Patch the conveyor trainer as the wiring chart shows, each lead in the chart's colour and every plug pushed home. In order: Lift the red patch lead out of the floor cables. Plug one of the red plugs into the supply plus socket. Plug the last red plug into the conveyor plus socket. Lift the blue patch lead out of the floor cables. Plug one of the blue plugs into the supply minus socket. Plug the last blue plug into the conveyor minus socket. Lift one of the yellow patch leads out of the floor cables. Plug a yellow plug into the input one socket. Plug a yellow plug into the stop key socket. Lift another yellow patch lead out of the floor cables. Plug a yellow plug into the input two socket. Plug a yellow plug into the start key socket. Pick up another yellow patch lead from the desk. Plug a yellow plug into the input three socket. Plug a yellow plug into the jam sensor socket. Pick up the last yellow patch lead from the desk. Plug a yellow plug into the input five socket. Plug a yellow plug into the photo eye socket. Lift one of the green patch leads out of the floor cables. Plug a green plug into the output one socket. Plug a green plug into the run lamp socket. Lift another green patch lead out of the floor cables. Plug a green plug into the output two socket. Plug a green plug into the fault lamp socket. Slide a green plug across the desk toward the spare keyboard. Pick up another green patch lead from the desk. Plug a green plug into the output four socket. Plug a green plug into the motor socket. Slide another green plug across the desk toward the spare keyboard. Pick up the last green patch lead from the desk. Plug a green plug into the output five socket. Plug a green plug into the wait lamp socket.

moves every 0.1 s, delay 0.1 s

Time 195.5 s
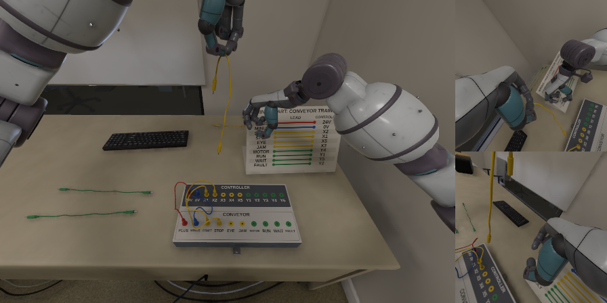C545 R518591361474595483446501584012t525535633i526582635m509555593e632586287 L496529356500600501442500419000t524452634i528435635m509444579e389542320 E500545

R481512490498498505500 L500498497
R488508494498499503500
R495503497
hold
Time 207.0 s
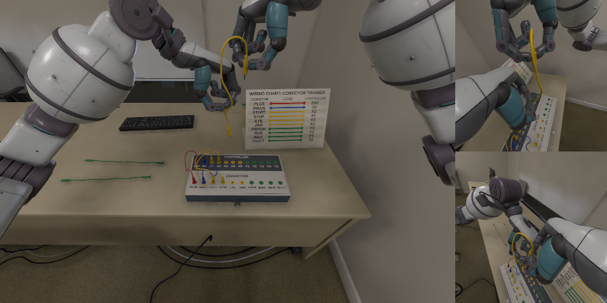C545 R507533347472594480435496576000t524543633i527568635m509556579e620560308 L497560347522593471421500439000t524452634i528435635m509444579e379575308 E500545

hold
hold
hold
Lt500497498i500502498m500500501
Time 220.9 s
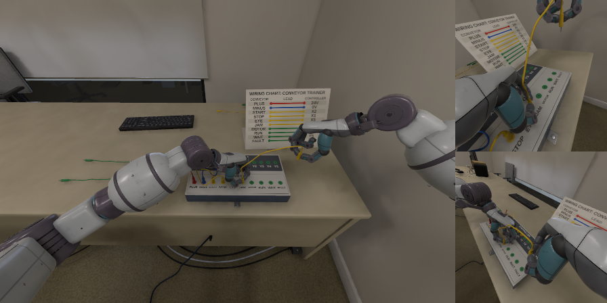C545 R558605347469593479444500583000t525544633i527568635m509556579e657581249 L514641348530593479434504425001t524458633i529429636m509444579e383615283 E500545

L500500500t500511502i498488499m500501507
Lt500507500i498490500m500500507
Lt500502500i498496501m500500507
Lt500498499m500500507
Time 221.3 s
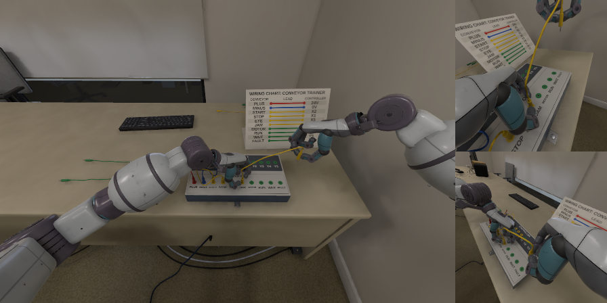C545 R558605347469593479444500583000t523544633i527568636m509556579e657581249 L514641348530593479434504425015t524467634i527418635m509445585e383615283 E500545

hold
Lt500499500m500501504
hold
L499499500
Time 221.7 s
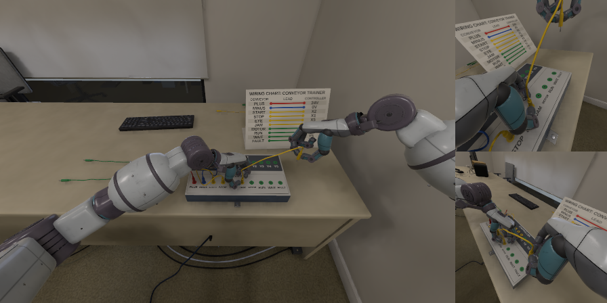C545 R558605347469593479444500583000t523544633i527568636m509556579e657581249 L514641348530593479434504425012t524465633i526419636m509446592e383615283 E500545

L498497501
L496493503
L493489505
L489484508m500500501
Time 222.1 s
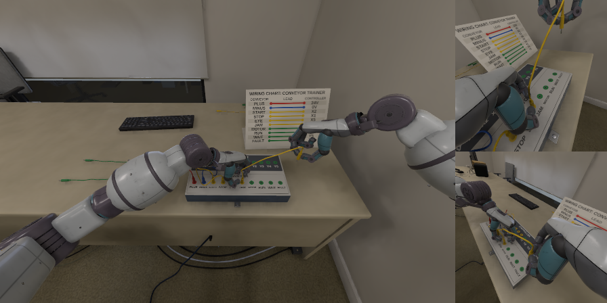C545 R558605347469593479444500583000t523544633i527568636m509556579e657581249 L512639349530593479434504425012t524465633i526419636m509446592e382615283 E500545

L486480511
L484473512
L484466512499500500500
R498499502 L485458510
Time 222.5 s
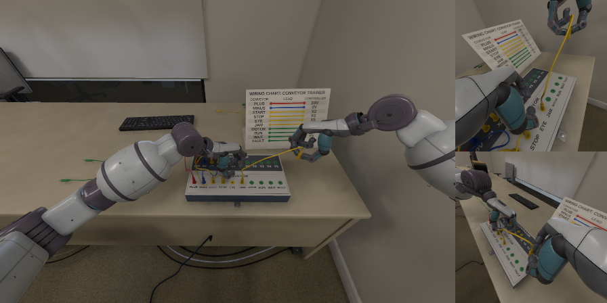C545 R558605347468593479444500583000t523544633i527568636m509556579e657581249 L506627354530593479434504425012t524465633i526419636m509446593e379608286 E500545

R495498505 L488452509
R487494512 L486452509
R479490520500499500500 L481458509e489476509
R470485527501498500500 L471470512499499500500
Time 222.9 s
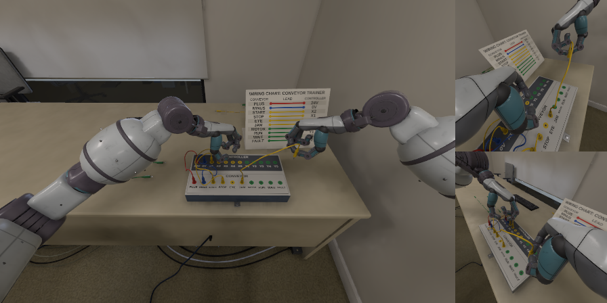C545 R554603351468592479444500583000t523544633i527568636m509556579e655583252 L500610357529593479434504425012t524465633i526419636m509446593e376602291 E500545

R464483533 L461482516499498500500
R459483534501498500500 L452493518498497500500
R457484533501498500500 L448498519498497500500
R455487530502498500500 L446501520498497500500
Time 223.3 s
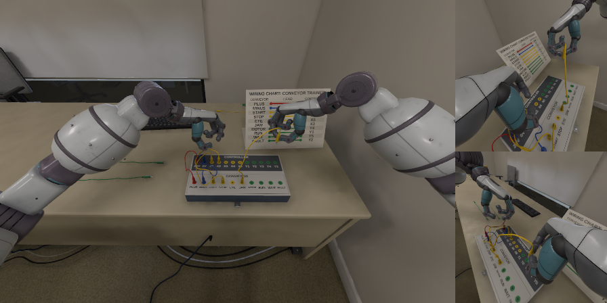C545 R540596364469593478442499581000t523544633i527568636m509556579e642589271 L484604364530593479437502423012t524465633i526419636m509446593e369595289 E500545

R452491526502498500500 L447502520499497500500
R450496521502498500500 L448502519499497501500
R448499518502498500500 L451502517499498501500e483488488
R446503513502498500500 L460501515499498501500
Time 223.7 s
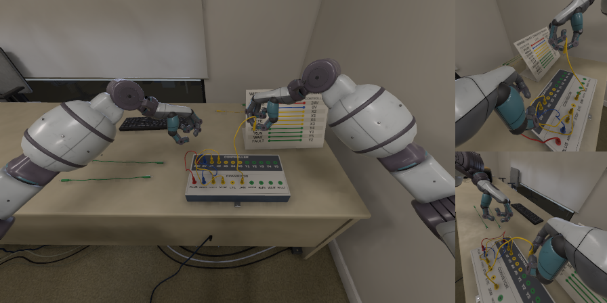C545 R520593374470593479439498579000t523544633i527568636m509556579e627592290 L462604372530593478440501420012t524465633i526419636m509446593e360591282 E500545

R445506507502498500500e466505525 L471500511499498500500
R448511503502498500500e469507519 L483500506
R453517500502498501500e472510513 L493500502
R464526498 L499500501
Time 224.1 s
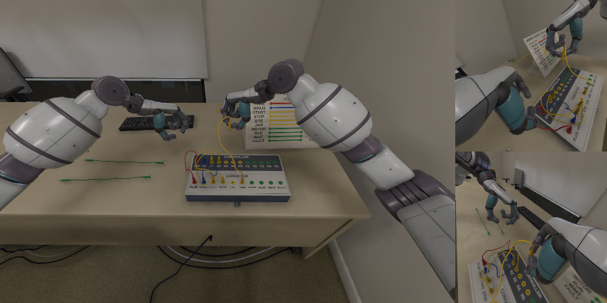C545 R498596378471593479436497577000t523544633i527568636m509556579e612593301 L452604376531592477441500419012t524465633i526419636m509446593e356588279 E500545

R478535497501499501500
R495543498
R509548499
R516549500 L500500500
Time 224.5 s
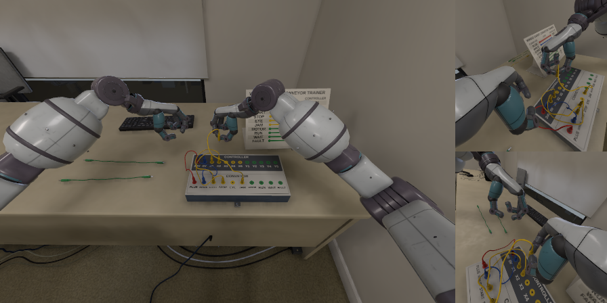C545 R491614377471593480435496576000t523544633i527568636m509556579e607602298 L452604376531592478441500419012t524465633i526419636m509446593e356588279 E500545

R516547499
R511541499
R505535500
R501525500
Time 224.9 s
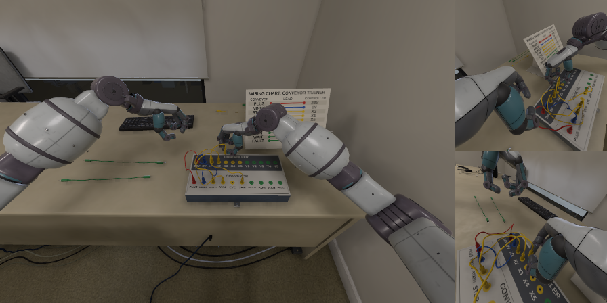C545 R495630377470593480435496576000t523544633i527568636m509556579e609608292 L451604376531592478441500419012t524465633i526419636m509446593e356588279 E500545

R500516500
R500507500
hold
R500500500t505519490
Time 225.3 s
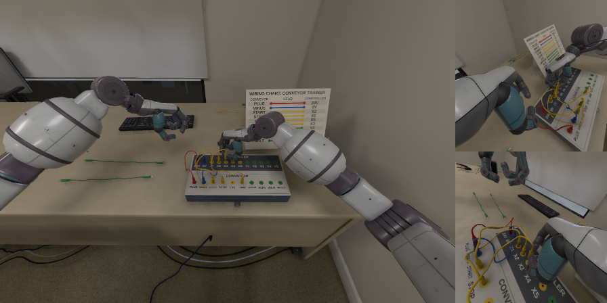C545 R495636377470593480435496576000t523544633i527568636m509556579e609611290 L451604376531592478441500419012t524465633i526419636m509446593e356588279 E500545

hold
hold
hold
hold
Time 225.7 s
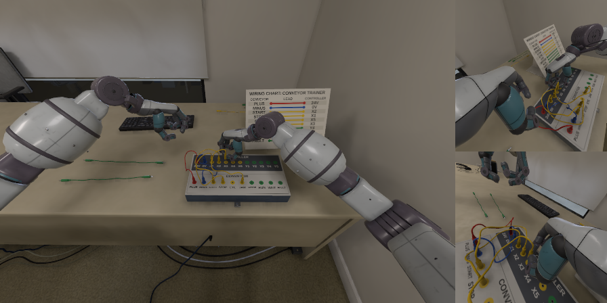C545 R495636377470593480435496576000t524544633i527568636m509556579e609611290 L451604376531592478441500419012t524465633i526419636m509446593e356588279 E500545

hold
R500501500500500499500
R501502500499500499500t503516492i503484491m500500499
R501503501498500499500t503512494i503488493
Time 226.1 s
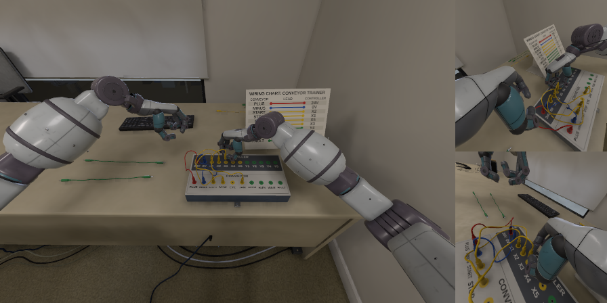C545 R495636377471593480435496576000t524544633i527568636m509556579e609611290 L451604376531592478441500419012t524465633i526419636m509446593e356588279 E500545

R501504501497500499500t502509496i501491496
R501505500i500491495
R501505500
R500506500
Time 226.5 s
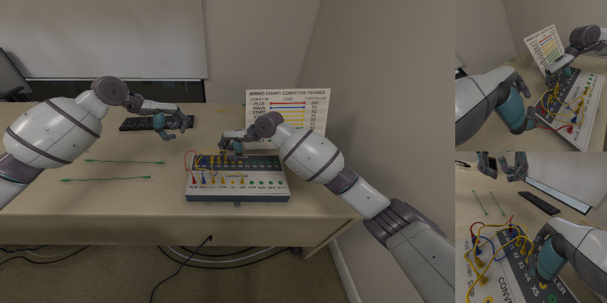C545 R496638377472593477435499576000t524543634i528567636m509556578e608610291 L451604376531592478441500419012t524465633i526419636m509446593e356588279 E500545

R500506500
R500507500t503510495
R500507500t503512495i501489494m500500501
R500508500t503513494i502488493
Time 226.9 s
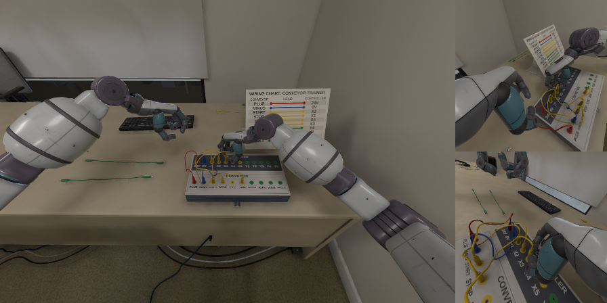C545 R496640377471593477435499576000t525543633i528568636m509556578e608611290 L451604376531592478441500419012t524465633i526419636m509446593e356588279 E500545

R500509499t502515493i502486492
R500509499t502517491i502484490
R499509500t503519490i499483488
R499512500
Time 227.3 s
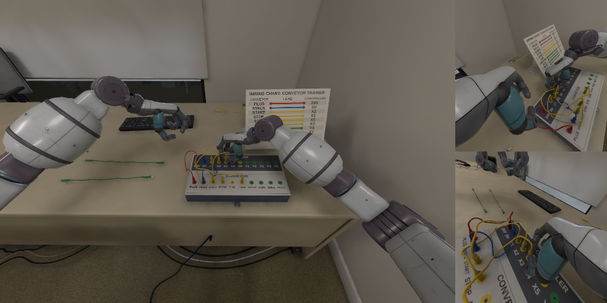C545 R496641377471593477435499576000t525543633i529568636m509556579e607612290 L451604376531592478441500419012t524465633i526419636m509446593e356588279 E500545

R500513500i503483489
R500514499i503483490e501501498
R500514499
R500501500t501519490
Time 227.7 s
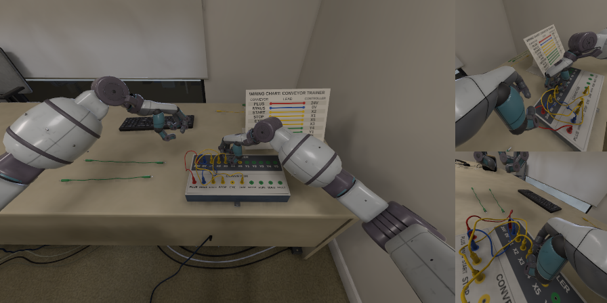C545 R496643378471593477435498576000t526543633i528567635m509556579e607612290 L451604376531593478441500419012t524465633i526419636m509446593e356588279 E500545

hold
R499501499
L500500500
hold
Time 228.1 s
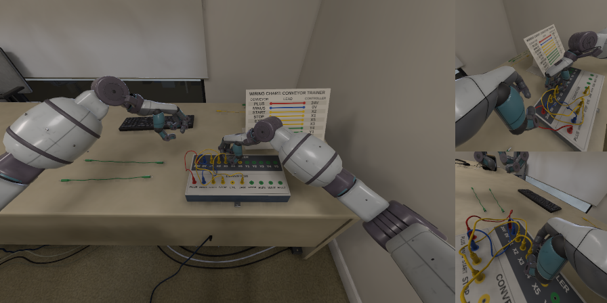C545 R496643377472593477435499576000t526544634i528567636m509556579e608612290 L451604376531592478441500419012t524465633i526419636m509446593e356588279 E500545

hold
Rt501515493i502487492 L501495501501499501500
Rt500505498i500495498 L504487502502499503500
R499501498t500499500i499500500 L508475504504498506500
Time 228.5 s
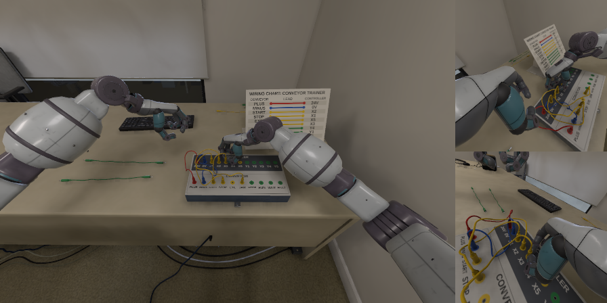C545 R496643377472593477435499576000t526543634i529567636m509556579e608612290 L452602377529593479442500418012t524465633i526419636m509446593e356587280 E500545

Ri500501500 L512465506505497509500
R500500499t500499500 L514455508507496512500
R502498500t500498500i500501500 L516450509508495514500
R505493503t501496500i500503500 L516449508509495514500
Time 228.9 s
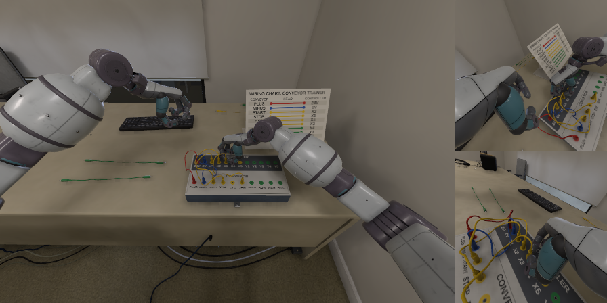C545 R496643377472593477435499576000t525542634i528569636m509556579e608612289 L456588379518598488446499416012t524465633i526419636m509446593e359581286 E500545

R508488505t500493500i498509500m500499504 L515453507508496513500
R512482508t499492501i498513499m500500507 L512463506506497510500
R515478510t499495500i498509500m500500507 L508475505504498507500
R516472512t499499500i499504500m500500507 L504488503
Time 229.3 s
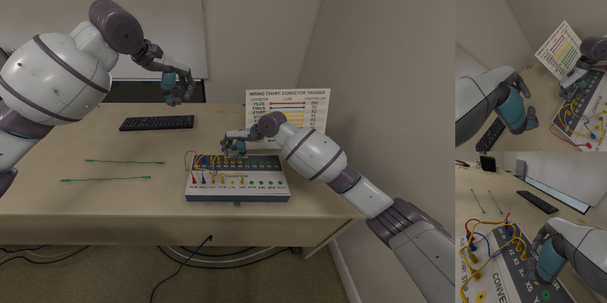C545 R501636380471593477435499576014t525534634i526581635m509556585e610608291 L461570383501600499452500413012t524465633i526419636m509446593e366569300 E500545

R515466512m500499506 L501495501
R513456510m500499505
R512450507500500499500
R514448504m500500502
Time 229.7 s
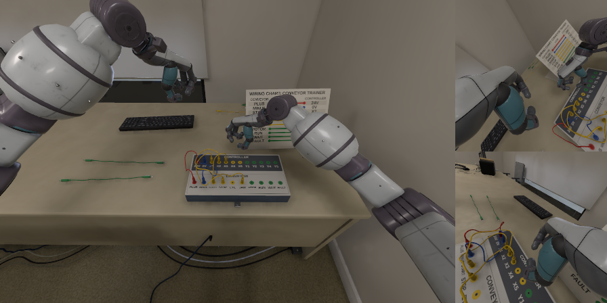C545 R507619384472593478435499576013t524535634i526581636m509554592e612601295 L461568383500600500452500412012t524465633i526419636m509446593e367569301 E500545

R517450502501501497500
R525455500502503495500
R533458498504505494500
R539462496505506493500
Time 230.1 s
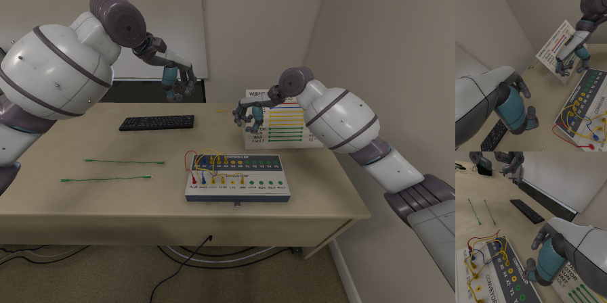C545 R517599385477596482438500579013t524535634i526581636m509555593e619591297 L461569383501600500452500413012t524465633i526419636m509446593e367569301 E500545

R542465495505506492500
R543465495505506491500
R542466495504506491500
R542466496505506491500e524472491
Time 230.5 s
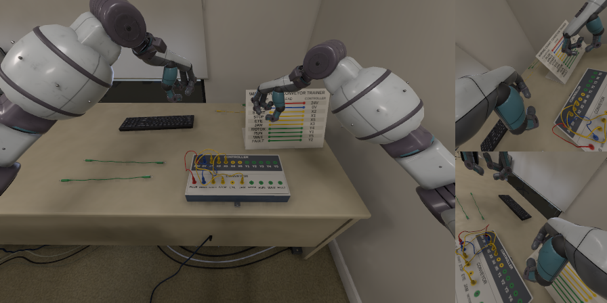C545 R535585383487599491446500584013t524535634i526581636m509555593e629581293 L461568383501600500452500413012t524465633i526419636m509446593e367569301 E500545

R542468496505505491500
R539470496504505492500
R532474496503505494500
R523482497502503495500
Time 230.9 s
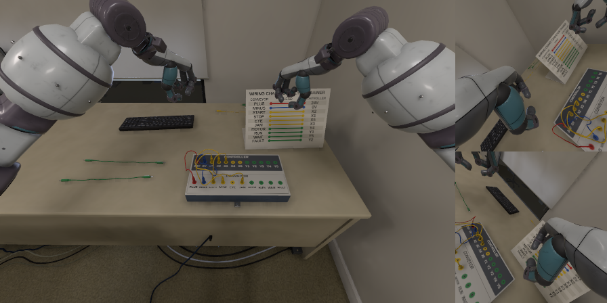C545 R552573381497600498453500588013t524535634i526581636m509555593e637572289 L461568383501600500452500413012t524465633i526419636m509446593e367569301 E500545

R514489499502502497500
R506495500501501498500
hold
R500500500
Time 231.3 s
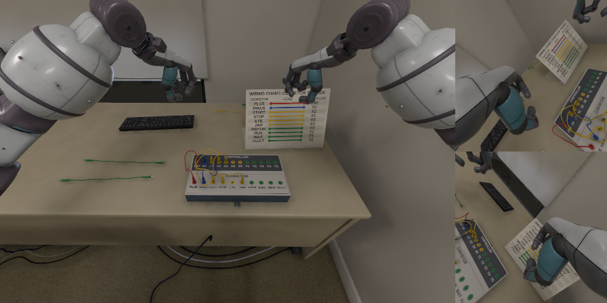C545 R556570381500600500454500589013t524535634i526581636m509555593e639570288 L461568383500600500452500413012t524465633i526419636m509446593e367569301 E500545

hold
hold
B506500500
B517499500
B531499500
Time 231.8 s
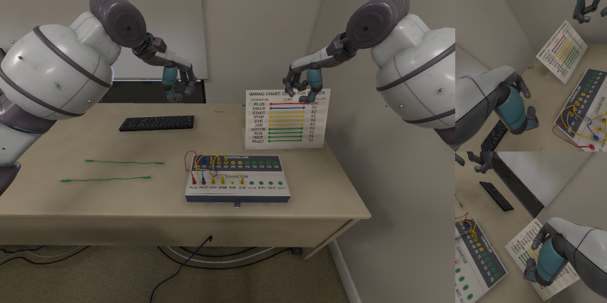C545 R556569381500600500454500589013t524535634i526581636m509555593e639570288 L461568383500600500452500413012t524465633i526419636m509446593e367569301 E500545

B543498500
B553498500
B560498500
B565498500
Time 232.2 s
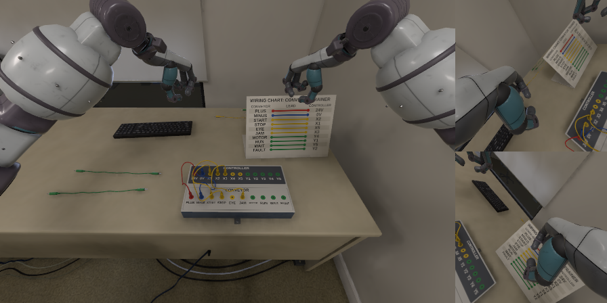C545 R556570381500600500454500589013t524535634i526581636m509555593e639570288 L461568383500600500452500412012t524465633i526419636m509446593e367569301 E500545

B567497500
B567497500
B564497500
B559498500
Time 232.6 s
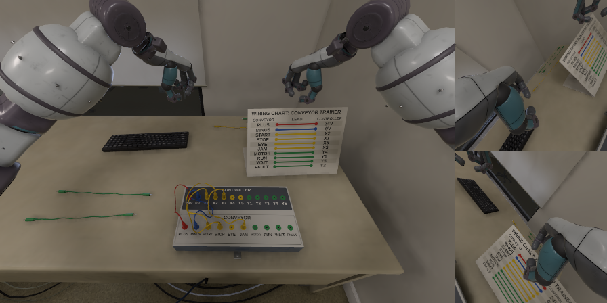C545 R556570381500600500454500589013t524535634i526581636m509555593e639570287 L461569383500600499452500413012t524465633i526419636m509446593e367568300 E500545

B551498500
B542499500
B530499500
B518499500
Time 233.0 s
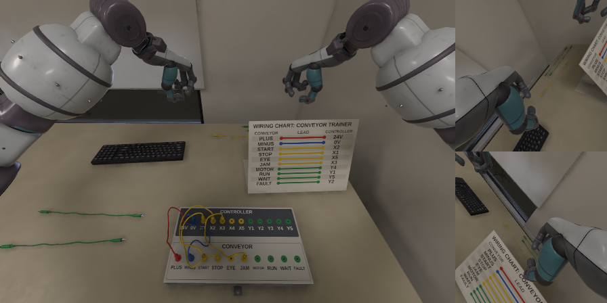C545 R556570381500600499454501589013t524535634i526581636m509555593e639570287 L461569383500600499452499413012t524465633i526419636m509446593e367568300 E500545

hold
hold
hold
hold
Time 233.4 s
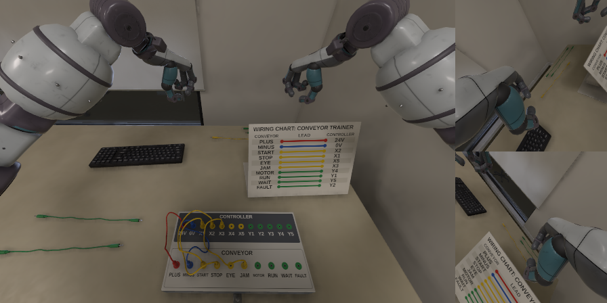C545 R556569381500600500454500589013t524535634i526581636m509555593e639570288 L461568383500600500452500413012t524465633i526419636m509446593e367569301 E500545

hold
hold
hold
hold
